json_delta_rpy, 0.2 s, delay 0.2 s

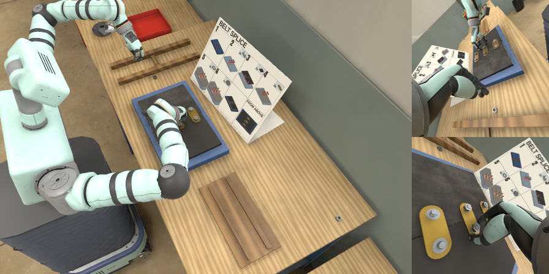R 516 -35 911, 0 -1 -100, 86 51 -1, 19, tips 12 18 104, 13 61 106, 5 37 62. L 471 271 1004, -1 1 -100, -42 91 1, 0, tips 11 -49 99, 17 -33 102, 4 -37 102. Base. Camera 290 -717 1887, 25 50 -83, 90 -44 0

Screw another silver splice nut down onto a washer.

{"right": {"position": {"x": 0.5, "y": 0.2, "z": -0.2}, "rotation": {"roll": 0.0, "pitch": -0.1, "yaw": 22.4}, "grip": 0.24}}
